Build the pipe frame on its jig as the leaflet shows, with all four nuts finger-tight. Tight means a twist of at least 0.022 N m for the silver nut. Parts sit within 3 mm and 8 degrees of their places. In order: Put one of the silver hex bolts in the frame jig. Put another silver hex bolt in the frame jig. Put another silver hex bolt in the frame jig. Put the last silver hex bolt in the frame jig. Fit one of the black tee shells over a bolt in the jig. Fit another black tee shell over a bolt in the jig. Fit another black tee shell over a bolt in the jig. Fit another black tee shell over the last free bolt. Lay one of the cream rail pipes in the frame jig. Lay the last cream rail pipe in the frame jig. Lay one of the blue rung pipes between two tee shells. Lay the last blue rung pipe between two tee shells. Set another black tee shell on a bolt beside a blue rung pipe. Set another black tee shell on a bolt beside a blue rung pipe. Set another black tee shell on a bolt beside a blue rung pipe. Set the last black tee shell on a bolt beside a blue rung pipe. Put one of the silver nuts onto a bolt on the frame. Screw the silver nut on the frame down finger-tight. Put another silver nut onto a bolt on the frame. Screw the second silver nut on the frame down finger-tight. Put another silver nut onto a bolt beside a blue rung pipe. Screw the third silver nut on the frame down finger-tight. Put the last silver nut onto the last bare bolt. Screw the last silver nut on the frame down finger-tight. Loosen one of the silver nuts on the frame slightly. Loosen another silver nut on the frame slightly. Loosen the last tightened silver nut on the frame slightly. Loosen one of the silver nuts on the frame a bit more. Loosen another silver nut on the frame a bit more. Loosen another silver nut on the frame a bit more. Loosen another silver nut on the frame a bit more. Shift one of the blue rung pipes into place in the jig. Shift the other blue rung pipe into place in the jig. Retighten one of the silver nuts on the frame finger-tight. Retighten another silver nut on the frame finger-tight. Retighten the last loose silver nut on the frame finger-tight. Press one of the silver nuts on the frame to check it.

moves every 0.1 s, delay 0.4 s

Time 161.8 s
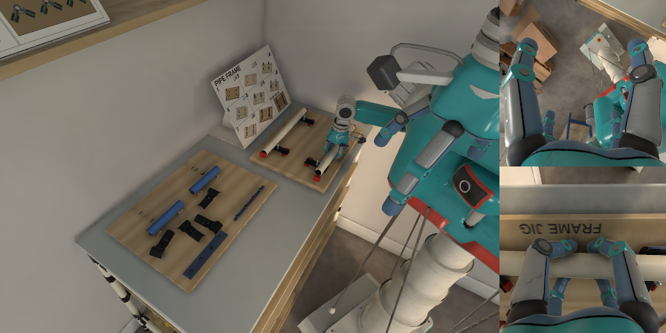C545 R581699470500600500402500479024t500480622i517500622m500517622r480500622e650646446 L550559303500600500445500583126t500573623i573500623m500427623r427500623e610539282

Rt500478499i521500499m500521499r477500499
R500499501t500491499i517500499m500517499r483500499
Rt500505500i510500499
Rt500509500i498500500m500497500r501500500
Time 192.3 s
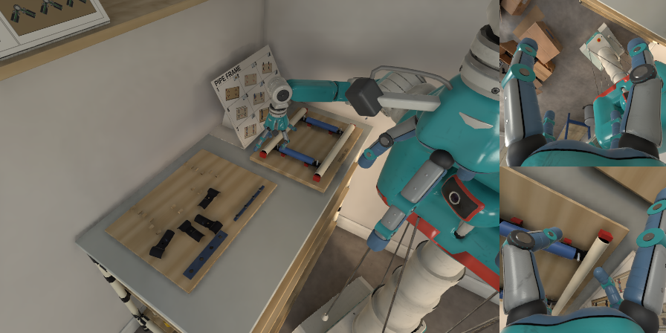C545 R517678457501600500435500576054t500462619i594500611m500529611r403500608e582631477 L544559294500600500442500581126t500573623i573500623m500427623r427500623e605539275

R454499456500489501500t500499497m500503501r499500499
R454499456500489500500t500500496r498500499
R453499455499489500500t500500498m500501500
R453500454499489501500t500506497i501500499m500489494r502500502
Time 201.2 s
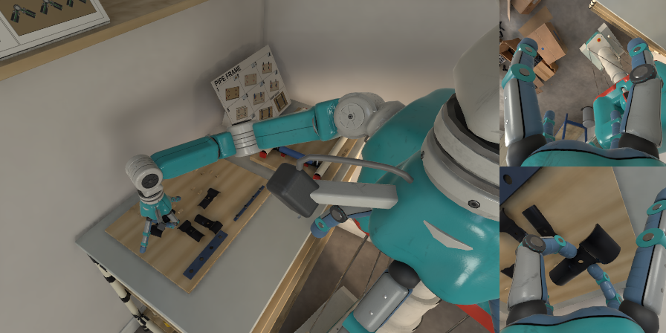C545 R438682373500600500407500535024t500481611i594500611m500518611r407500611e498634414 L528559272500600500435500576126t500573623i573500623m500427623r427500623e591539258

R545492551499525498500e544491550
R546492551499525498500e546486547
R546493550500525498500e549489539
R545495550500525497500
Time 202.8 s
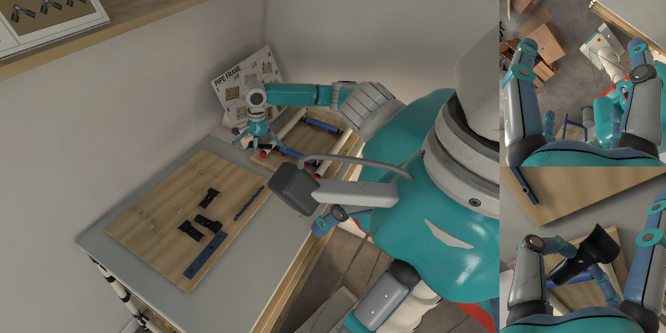C545 R511680460508599494528504596024t500481611i594500611m500518611r407500611e579629459 L529559273500600500435500576126t500573623i573500623m500427623r427500623e591539258

R509521510
R502513502501501500500
hold
hold
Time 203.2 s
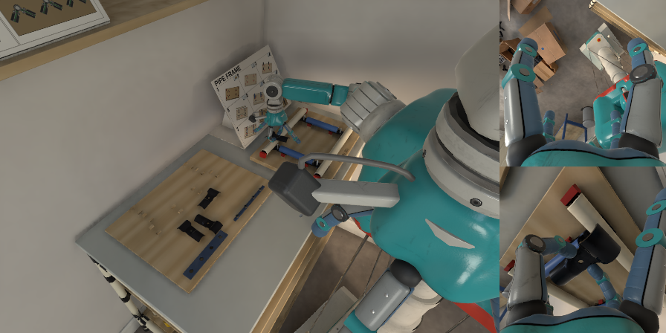C545 R526687477511599493555500584024t500481611i594500611m500518611r407500611e588629456 L529559273500600500435500576126t500573623i573500623m500427623r427500623e591539258

hold
hold
hold
hold
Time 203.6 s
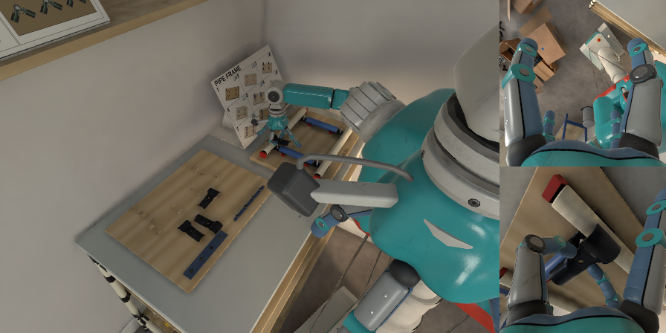C545 R526691477511599493555500583024t500481611i594500611m500518611r407500611e588631455 L529559273500600500435500576126t500573623i573500623m500427623r427500623e591539258

hold
R499498500
hold
hold
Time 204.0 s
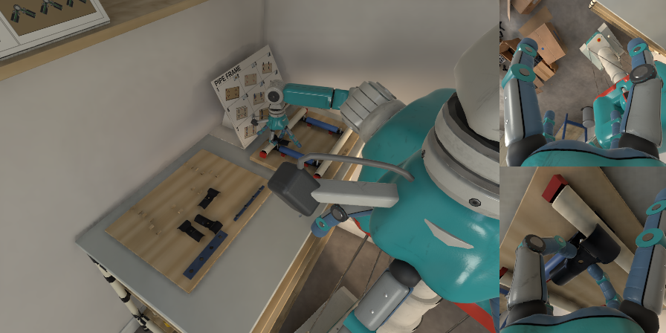C545 R526691477511599494555499583024t500481611i594500611m500518611r407500611e588631455 L529559273500600500435500576126t500573623i573500623m500427623r427500623e591539258

hold
R500506499
R500513498500501501500
R500513499
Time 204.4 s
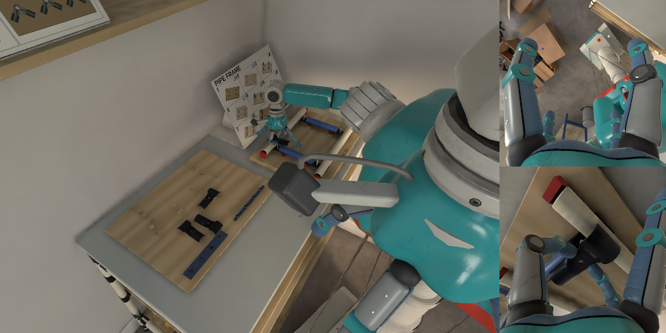C545 R526691477511599494555499583024t500481611i594500611m500518611r407500611e588631455 L529559273500600500435500576126t500573623i573500623m500427623r427500623e591539258

R500509499500500500500
hold
R500500500
hold
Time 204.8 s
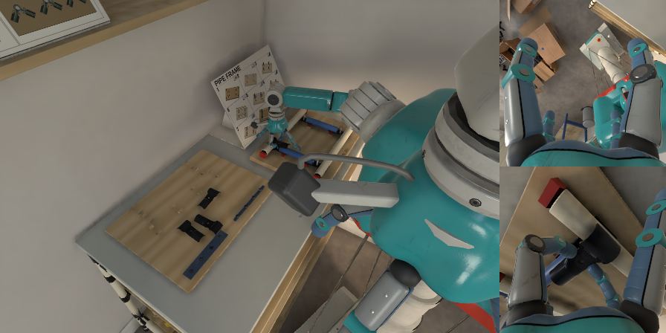C545 R526695477510599493556500583024t500481611i594500611m500518611r407500611e587633454 L529559273500600500435500576126t500573623i573500623m500427623r427500623e591539258

hold
Rt500502499i503500497m500496498r497500497
Rt500501499i501500499m500499499r499500499
Rt500499500i501500500m500501500r499500500
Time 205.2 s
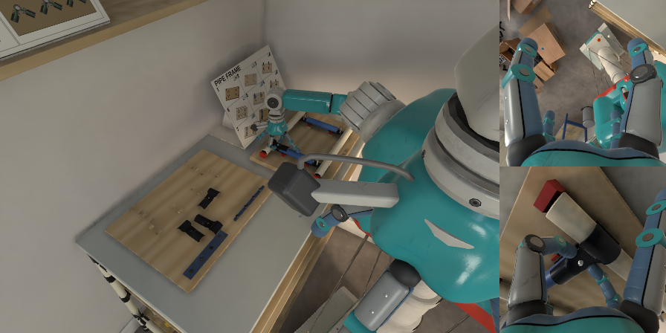C545 R525697477510599494556500583024t500481611i594500611m500518611r407500611e587634454 L529559273500600500435500576126t500573623i573500623m500427623r427500623e591539258

Rt500498500m500502500
Rt500496500i501500499m500503500r499500499
Rt500495500i500500501m500504500r500500501
Rt500494500i501500499m500507500r498500499
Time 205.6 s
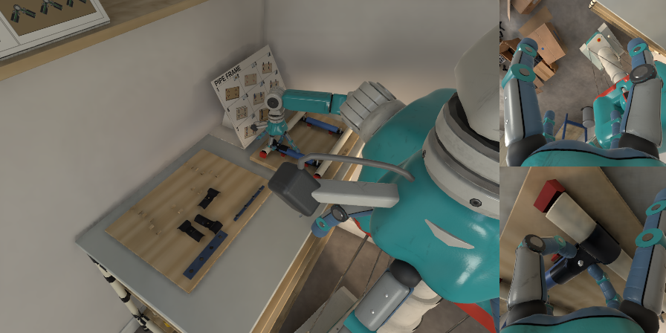C545 R525697477510599494556500583025t500481611i593500611m500519611r407500612e587634454 L529559273500600500435500576126t500573623i573500623m500427623r427500623e591539258

Ri502500499r498500498
hold
hold
Ri502500498
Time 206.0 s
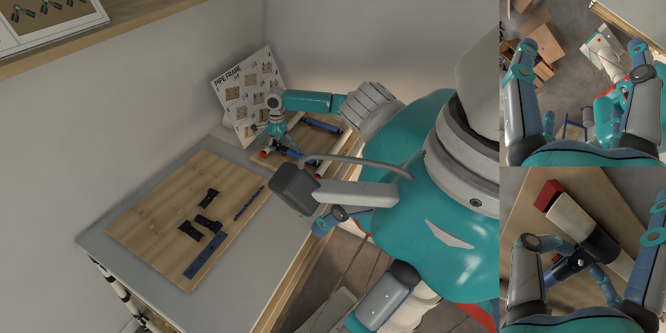C545 R526697477510599494556500583034t500475611i594500611m500523611r406500611e587634454 L529559273500600500435500576126t500573623i573500623m500427623r427500623e591539258

Rr499500499
R501497500
R501489500501500501500
R501480500501500502500
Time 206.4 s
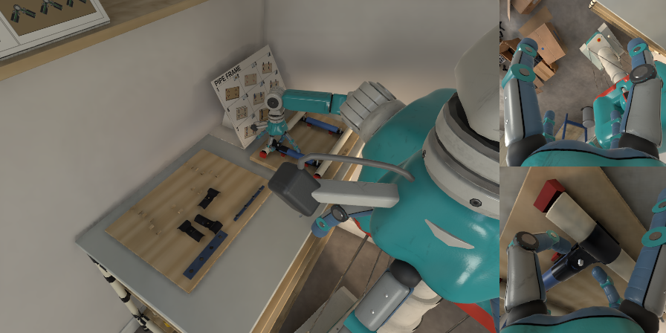C545 R526697477510599494556500583041t500473611i595500609m500527611r405500609e587634454 L529559273500600500435500576126t500573623i573500623m500427623r427500623e591539258

R501473500503500504500
R500470499504500506500e514497496
R500475499503500506500e510504493
R500483499502500504500e506505494
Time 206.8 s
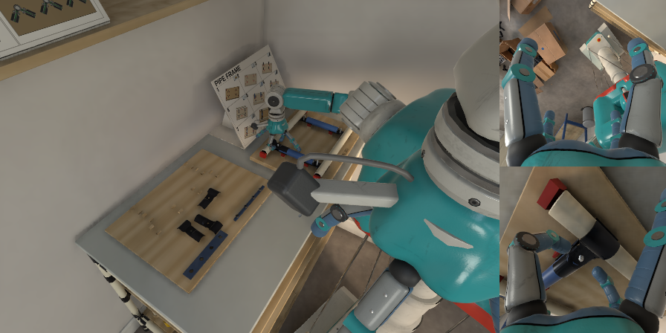C545 R526692477509599495556500583041t500473611i596500608m500527611r404500608e589632454 L529559273500600500435500576126t500573623i573500623m500427623r427500623e591539258

R500490500
hold
hold
hold
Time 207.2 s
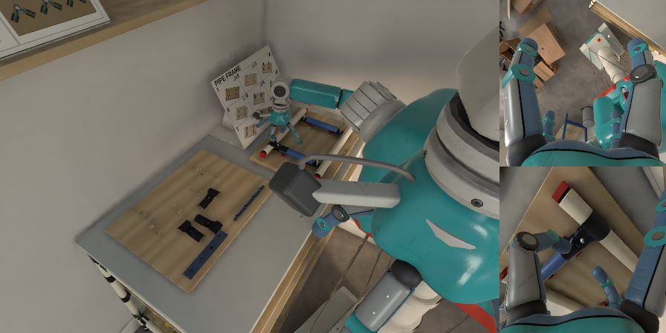C545 R526682476500600499556500583041t500473611i596500608m500527611r404500608e593632452 L529559273500600500435500576126t500573623i573500623m500427623r427500623e591539258

R492498489
R482496476
R472494464
R464493455500501500500
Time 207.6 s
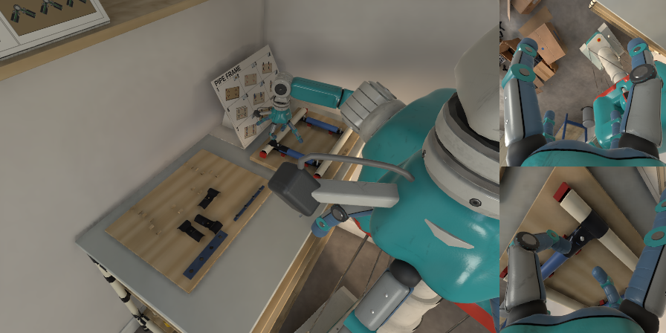C545 R526682476500600500556500583041t500473611i596500608m500527611r404500608e593632452 L529559273500600500435500576126t500573623i573500623m500427623r427500623e591539258

R460492450
R459492449e461503509
R459493450e457490515
R459494449e451494509
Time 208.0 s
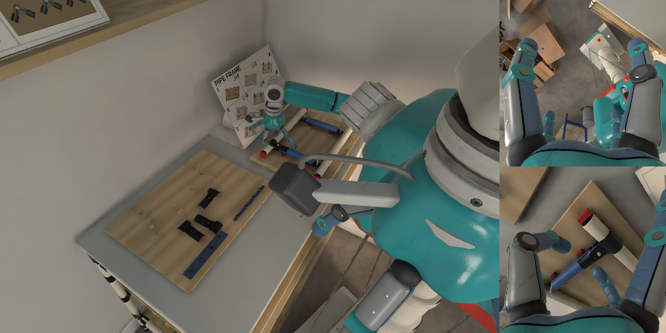C545 R514680461500600500556500583041t500473611i596500608m500527611r404500608e585636452 L529559273500600500435500576126t500573623i573500623m500427623r427500623e591539258

R459496448500501501500e447496504
R460497448e444498498
R460499448e442505488
R459500448e442509479
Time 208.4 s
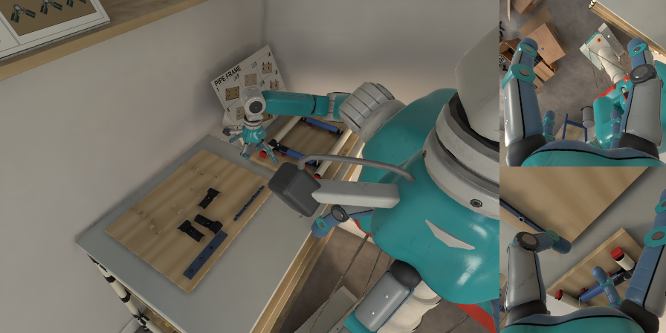C545 R496677438501600500556500583041t500473611i596500608m500527611r404500608e565636456 L529559273500600500435500576126t500573623i573500623m500427623r427500623e591539258

R458502448e443510473
R458504449
R459504449499501500500
R460505449 L501498501
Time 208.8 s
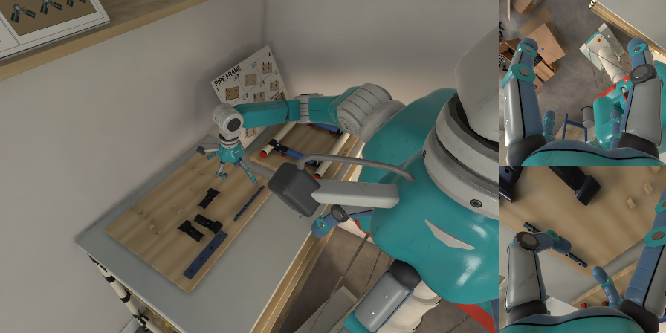C545 R479678415500600500557500582041t500473611i596500608m500527611r404500608e540637451 L529559273500600500435500576126t500573623i573500623m500427623r427500623e591539258

R463511453
R468518459
R481522475
R493521490500500501500
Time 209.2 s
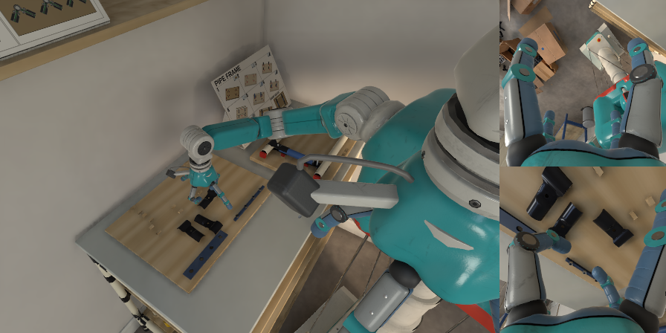C545 R463680394501600500558499582041t500473611i596500608m500527611r404500608e522640439 L528559273500600500435500576126t500573623i573500623m500427623r427500623e591539258

R499512499
hold
R501499501
hold
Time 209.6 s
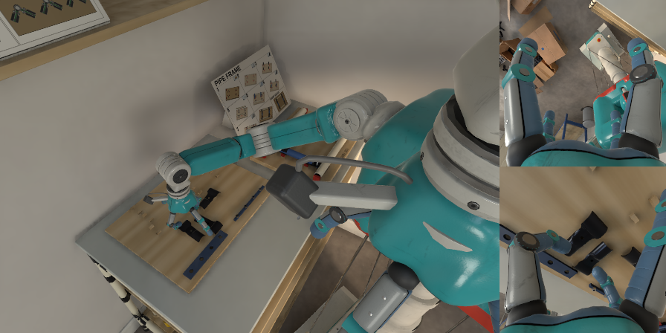C545 R451690379501600500558499581041t500473611i596500608m500527611r404500608e510645421 L528559273500600500435500576126t500573623i573500623m500427623r427500623e591539258

hold
hold
R501498501
hold
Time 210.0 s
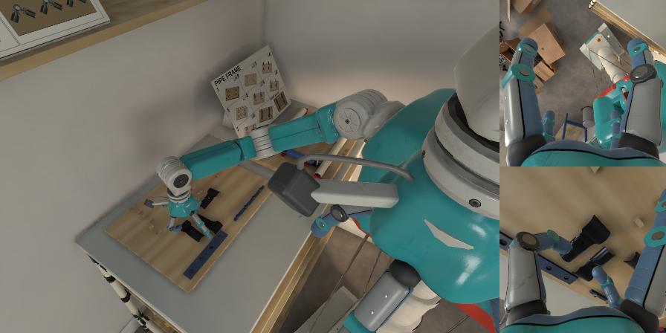C545 R451691379500600500558500581041t500473611i596500608m500527611r404500608e510645421 L529559273500600500435500576126t500573623i573500623m500427623r427500623e591539258

hold
R502507500500507500500
R503517500500514500500
R503524500500514500500
R502525500500511500500e510516488
R502520500500506500500e509514489
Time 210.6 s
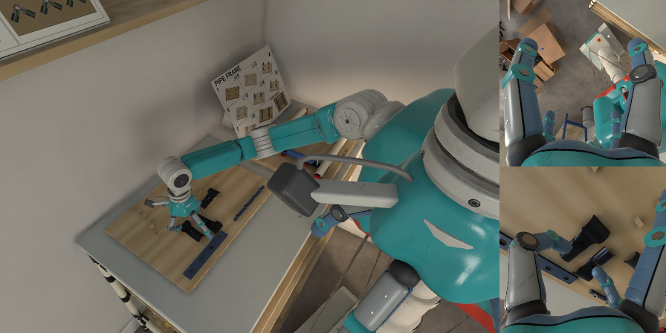C545 R451692379500600500559500581041t500473611i596500608m500527611r404500608e510645421 L529559273500600500435500576126t500573623i573500623m500427623r427500623e591539258

R501512500
R501505501
R501501501
Rr501500501
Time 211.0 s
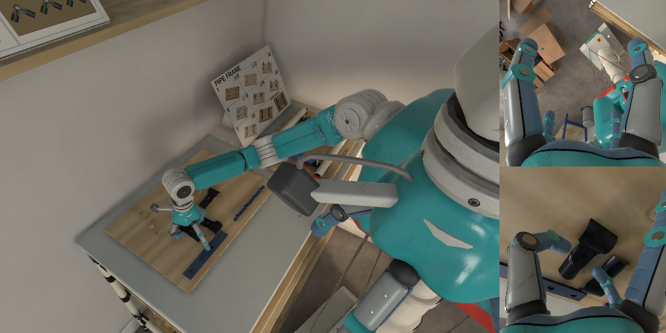C545 R452703379500600500574500568041t500473611i596500608m500527611r404500608e514652417 L529559273500600500435500576126t500573623i573500623m500427623r427500623e591539258

Rm500501501
Rt500505500m500497501
Rm500496500r501500501
Rt500505500m500495500r501500501
R501500500500500501500t500503500m500495500
Rt500503500m500496500
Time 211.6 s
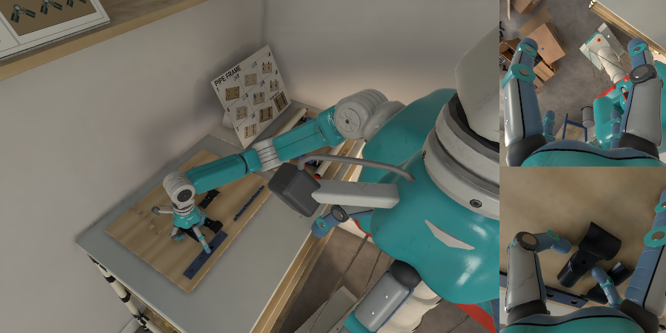C545 R452705379501600500574499568039t500474611i596500608m500526611r403500608e515652416 L529559273500600500435500576126t500573623i573500623m500427623r427500623e591539258

Rm500495500
R501500500500500500500t500498500m500495500
hold
Rt500502499i499500501m500497498
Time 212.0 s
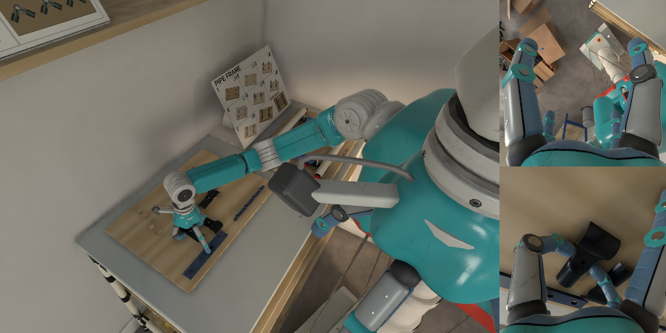C545 R452705379500600500574500567028t500479611i596500608m500521611r403500607e515652416 L529559273500600500435500576126t500573623i573500623m500427623r427500623e591539258

Rt500505498i497500503m500497498r504500504
Rt500506498i496500504m500497498r505500504
hold
Ri498500501m500496498
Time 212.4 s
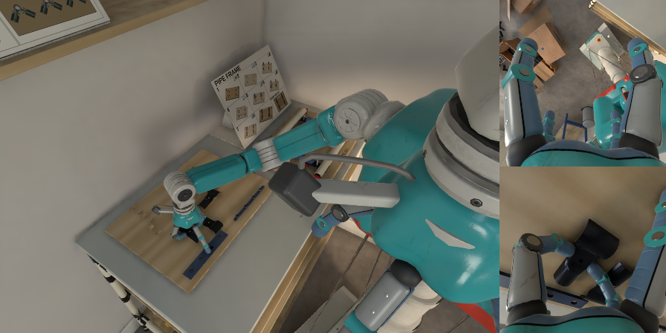C545 R453705379500600500574500567026t500478611i596500608m500517611r403500607e515652416 L529559273500600500435500576126t500573623i573500623m500427623r427500623e591539258

Rm500495498r505500504
R500499501
R500496501i496500503r504500503
R500493501i497500502
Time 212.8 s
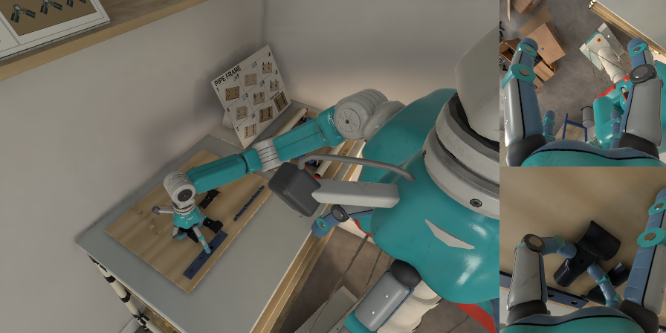C545 R453705379500600499574500567024t500480610i594500611m500518611r403500608e515652416 L529559273500600500435500576126t500573623i573500623m500427623r427500623e591539258

R501490500
R501486500i498500502
R501476501e498499499
R500467501e497499497
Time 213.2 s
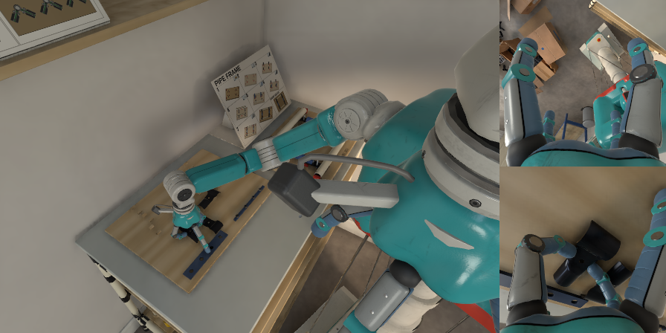C545 R452704379500600500574500567024t500480611i591500612m500518611r406500610e515652417 L528559273500600500435500576126t500573623i573500623m500427623r427500623e591539258

R500462500e495498497
R500461500e493496496
R500467500e493496496
R501477500e495497496
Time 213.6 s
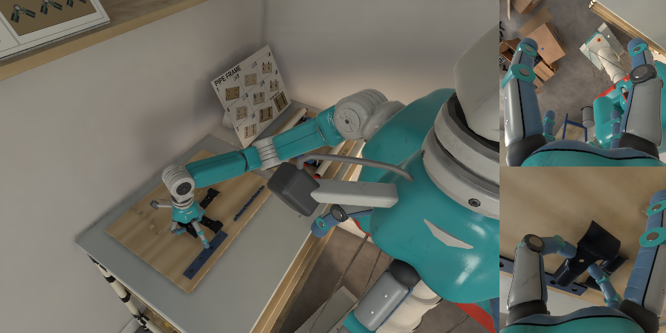C545 R453695380500600500574500567024t500480611i590500614m500518611r407500611e514652417 L529559273500600500435500576126t500573623i573500623m500427623r427500623e591539258

R501487501e497499498
hold
hold
hold
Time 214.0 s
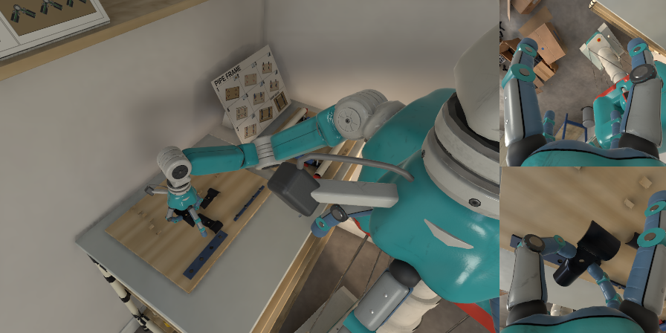C545 R453681379500600500574500567024t500481611i589500614m500518611r407500611e512650415 L529559273500600500435500576126t500573623i573500623m500427623r427500623e591539258

Ri506500495m500494497r495500496
hold
Ri506500495
Ri505500495r498500498
Ri504500496
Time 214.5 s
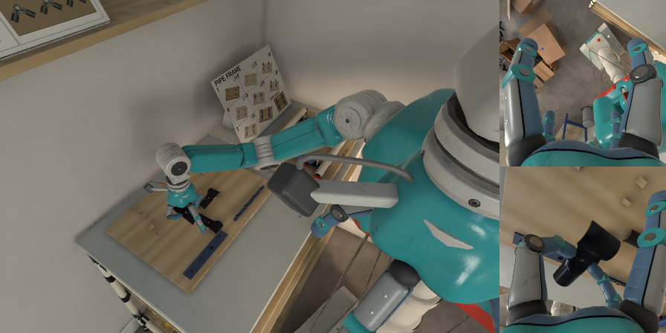C545 R453680380500600500574500568024t500480611i590500614m500518611r406500610e511650415 L529559273500600500435500576126t500573623i573500623m500427623r427500623e591539258

hold
hold
hold
hold
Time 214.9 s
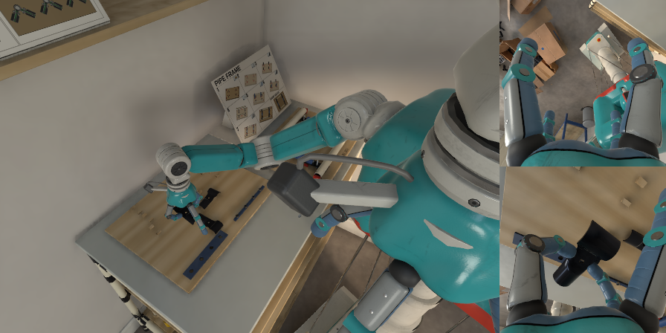C545 R453680380500600500574500568024t500480611i597500608m500518611r402500607e511650415 L529559273500600500435500576126t500573623i573500623m500427623r427500623e591539258

B497500498
B487500493
B474500484
B462500476
B452500470
L502498502 B445500464
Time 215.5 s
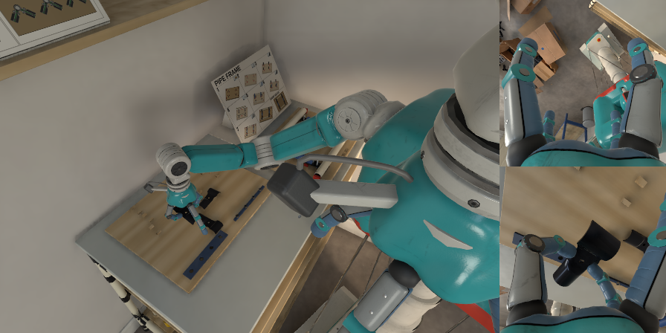C545 R453681380500600500574500567024t500480611i598500606m500518611r403500607e514650417 L529559273501600500436500577126t500573623i573500623m500427623r427500623e592539260

R501499501 B441500459
B440499457
B443499457
B450499456
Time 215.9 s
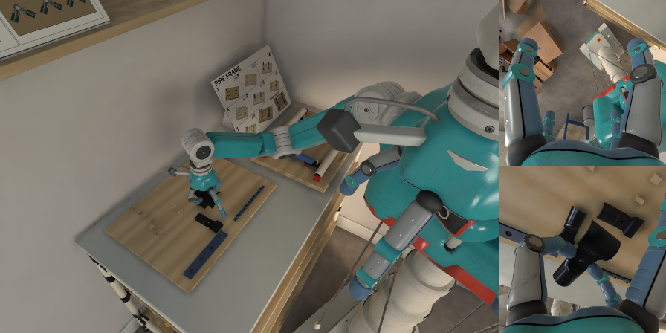C545 R471680401500600500578500563024t500480611i598500606m500518611r403500607e536650436 L541559290500600500440500580126t500573623i573500623m500427623r427500623e604539274

B460498459
B472498464
R498499498 B486499470
hold
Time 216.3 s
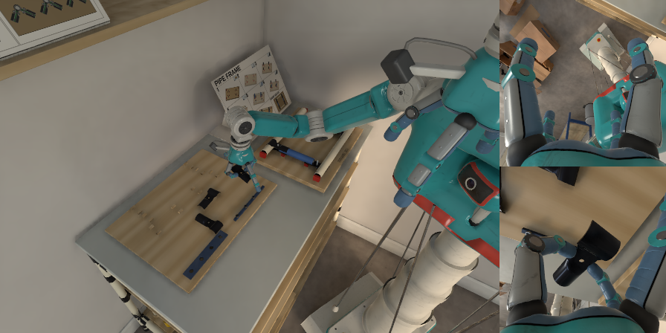C545 R498680427500600500583500556024t500480611i598500606m500518611r403500607e564650456 L558558311500600500447500585126t500573623i573500623m500427623r427500623e618539289

R498499499
R499498498 L500499499
hold
R502498501
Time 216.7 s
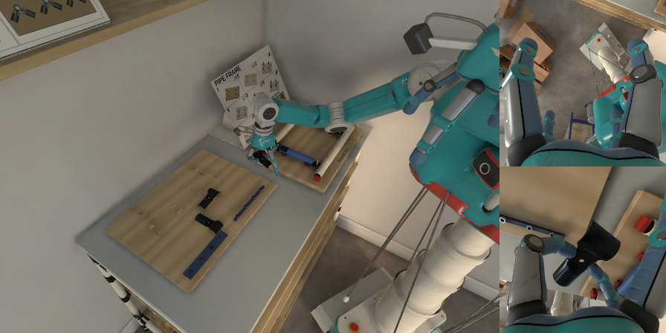C545 R510680441500600500586500551024t500480611i598500606m500518611r403500607e575650464 L563558321500600500452500588126t500573623i573500623m500427623r427500623e621539295

hold
hold
hold
hold
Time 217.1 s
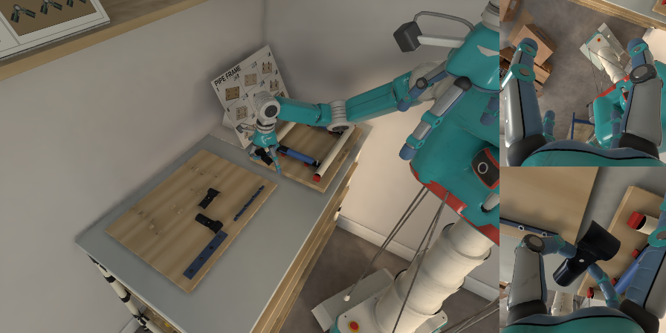C545 R511680443500600500586500550024t500480611i598500606m500518611r403500607e576650465 L563559322500600500453500588126t500573623i573500623m500427623r427500623e620539295

R506498502500490500500 B500500500
R512497502500478501500
R518496503501467502500
R522497504501458501500e516485531
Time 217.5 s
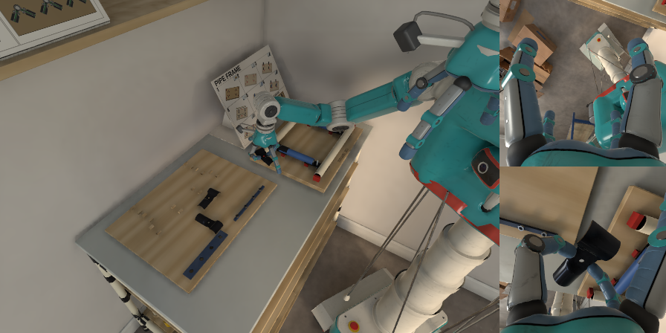C545 R511681443500600500586500550024t500480611i598500606m500518611r403500607e576650464 L562559322500600500453500588126t500573623i573500623m500427623r427500623e620539295

R523497504501454501500e515468543
R524497504501452501500e515460544
R526497505502452501500e515462536
R526497505502452501500e516471527 L501499500
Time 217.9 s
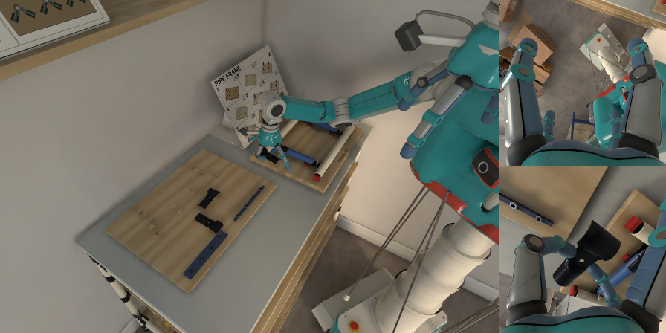C545 R517680444498600501561501579024t500480611i598500606m500518611r403500607e581647474 L562559322500600500453500588126t500573623i573500623m500427623r427500623e620539295

R525497504502451500500
R525497504502451500500
R525498505503452501500
R525499505503452501500e518482513
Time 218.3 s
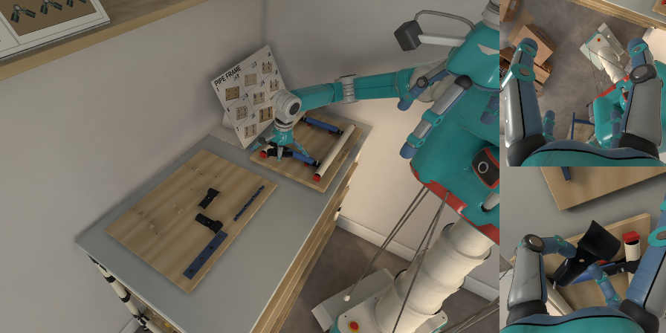C545 R527680446496600502492498600024t500480611i598500606m500518611r403500607e588632490 L562559322500600500453500588126t500573623i573500623m500427623r427500623e620539295

R525499504504452500500e517484511
R525500504504452500500e515479511
R524500504504451500500
R525500504505451500500
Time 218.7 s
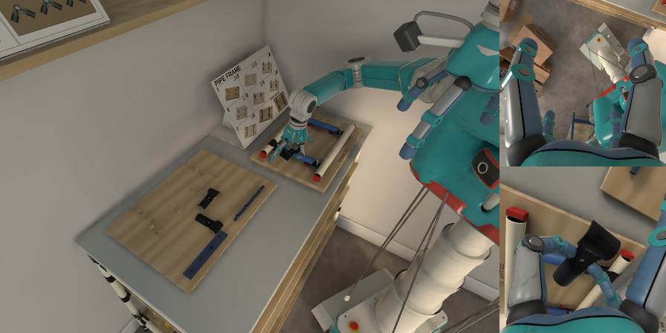C545 R538680448493600502427494568024t500480611i598500606m500518611r403500607e596623497 L562559322500600500453500588126t500573623i573500623m500427623r427500623e620539295

R525501504505452500500
R524502505505453500500
R524507504505454500500
R522513503505459499500
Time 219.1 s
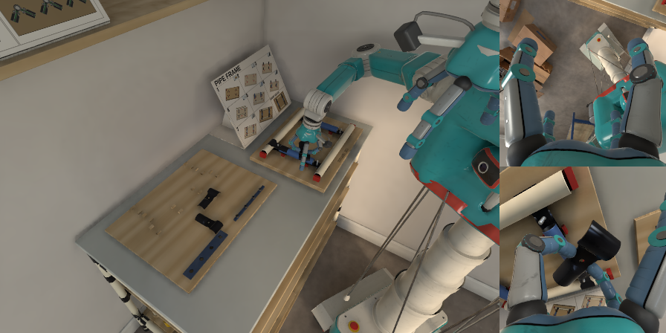C545 R549680450491600503400491500024t500480611i598500606m500518611r403500607e602612502 L562559322500600500453500588126t500573623i573500623m500427623r427500623e620539295

R514518502504474499500
R505520501501489500500
R501512500
R501503500500500500500
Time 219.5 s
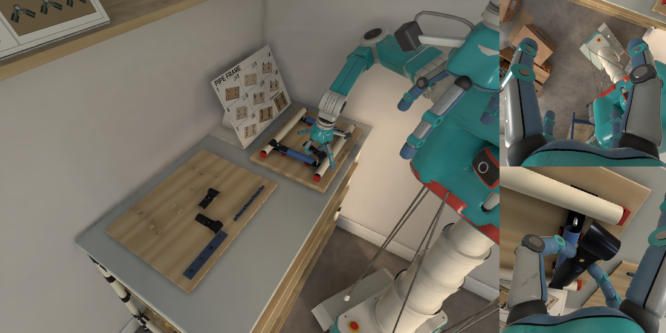C545 R559683452489599503425494434024t500480611i598500606m500518611r403500607e605603504 L562559322500600500453500588126t500573623i573500623m500427623r427500623e620539295

hold
hold
R502505503
R503512505
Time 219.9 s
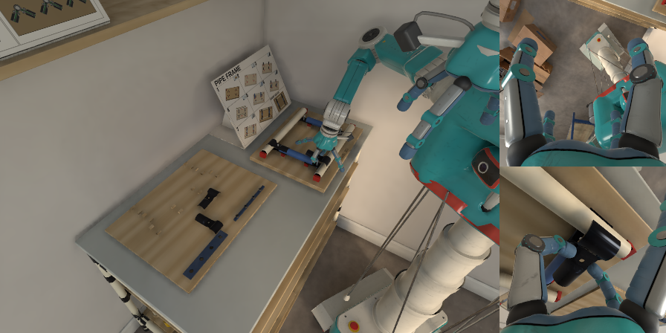C545 R562690452488599503437495422024t500480611i598500606m500518611r403500607e605605504 L562559322500600500453500588126t500573623i573500623m500427623r427500623e620539295

R502513503
R501509500
R501504500
R501502501500500499500
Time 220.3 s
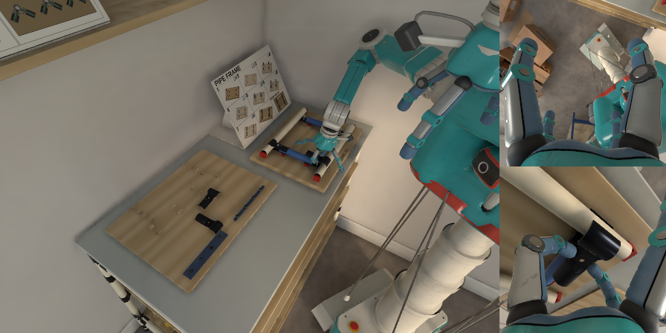C545 R562693453489599504437496423024t500480611i598500606m500518611r403500607e606607504 L562559322500600500453500588126t500573623i573500623m500427623r427500623e620539295

hold
hold
Rt500502499m500495497
Rt500501500m500498499
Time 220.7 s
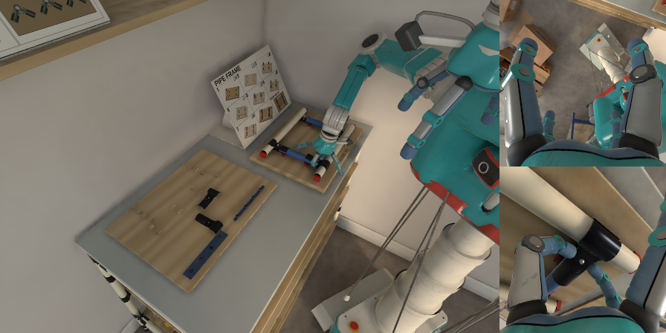C545 R562697453489599504437496423024t500481610i598500606m500518611r403500607e606610504 L562559322500600500453500588126t500573623i573500623m500427623r427500623e620539295

Rt500499500m500501500
Rt500498500m500502500
Rt500496500m500503500
Rt500495500m500504500
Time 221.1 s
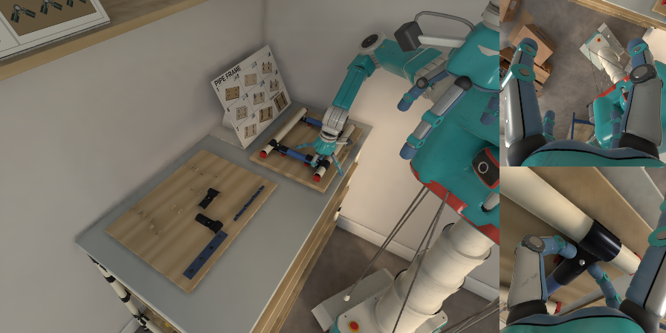C545 R563697453489599504437496423024t500481610i598500606m500518611r403500607e606609504 L562559322500600500453500588126t500573623i573500623m500427623r427500623e620539295

Rt500495500i499500501m500508499r501500501
Rt500496500
Ri499500502m500504500
hold
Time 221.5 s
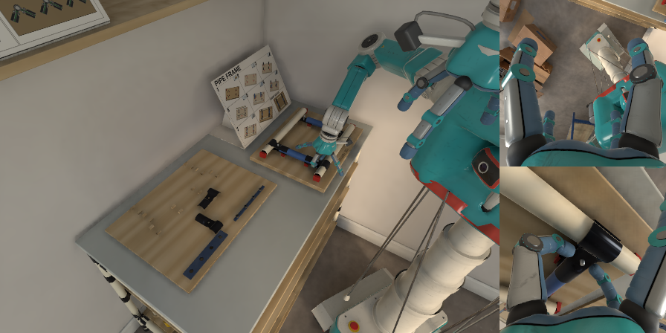C545 R563697454489599504437496423031t500477611i598500606m500521611r403500607e606609504 L562559322500600500453500588126t500573623i573500623m500427623r427500623e620539295

hold
Rt500500501i499500501r500500501
R500497500
R500490500
R500481500499500498500
